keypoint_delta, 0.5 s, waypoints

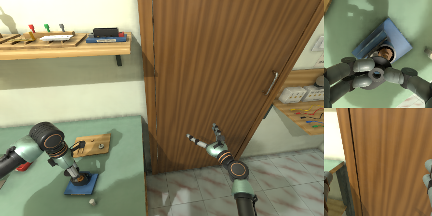R 199 545 489, -36 7 93, 93 -4 36, 126, tips 0 -75 146, 12 74 147, -12 74 147. L -364 588 310, -3 100 4, 70 5 -71, 12, tips 0 16 129, 12 -13 131, -12 -15 131. Base. Camera 699, 0 63 78, 100 0 0

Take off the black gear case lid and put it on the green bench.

R500500500 L415556533493499508510501491t500496498i500505497m500506497 B500500500
